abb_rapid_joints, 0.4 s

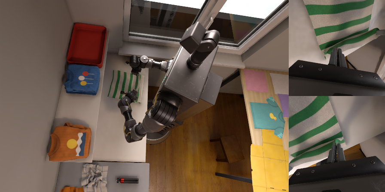R joints 0 -2 -12 90 -14 -105 21, 348 -169 82, -23 -7 -97, 10 -99 5, 4. L joints 9 19 -50 97 -56 -48 102, 285 31 82, 0 -44 -90, -13 -89 43, 4. Torso joints 944. Base. Camera 172 513 1434, 2 -36 -93, -89 -42 14
T_ROB_R: MoveAbsJ [-0.1,-2.3,-12.2,90.1,-14.0,-105.1,20.9], vmax, fine, tool0;
T_ROB_R: g_MoveTo 4.4;
T_ROB_L: MoveAbsJ [8.8,19.2,-50.3,96.8,-56.0,-48.2,101.8], vmax, fine, tool0;
T_ROB_L: g_MoveTo 3.6;
Set_torso [944.3];
Set_base [0.0,0.0,0.0];

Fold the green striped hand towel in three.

T_ROB_R: MoveAbsJ [0.7,-2.6,-12.0,88.6,-13.8,-105.3,20.8], vmax, fine, tool0;
T_ROB_R: g_MoveTo 5.9;
T_ROB_L: MoveAbsJ [10.1,18.3,-49.6,94.5,-59.4,-46.8,104.4], vmax, fine, tool0;
T_ROB_L: g_MoveTo 0.0;
Set_base [0.1,0.0,0.0];
